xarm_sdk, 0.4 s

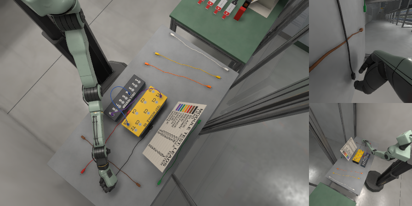R 692 -579 36, 7 -79 -61, 100 5 4, 16, tips 19 31 148, 20 81 150, 8 53 90, -13 49 79. Base. Camera 761 -192 1289, -14 17 -98, 76 65 0
arm.set_servo_cartesian([691.9, -578.8, 36.1, 176.4, 52.1, 90.2])
arm.set_gripper_position(119)
arm.move_thumb(19.2, 31.4, 148.3)
arm.move_index(20.2, 80.5, 149.8)
arm.move_middle(7.6, 52.8, 89.5)
arm.move_ring(-13.4, 48.8, 79.4)
base.move(0.0, 0.0, 0.0)

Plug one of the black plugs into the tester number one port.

arm.set_servo_cartesian([690.7, -579.5, 15.8, 175.8, 51.8, 91.1])
arm.set_gripper_position(116)
arm.move_thumb(19.3, 31.4, 148.2)
arm.move_index(19.9, 80.4, 149.7)
arm.move_middle(7.5, 52.9, 89.7)
arm.move_ring(-13.4, 48.7, 79.5)
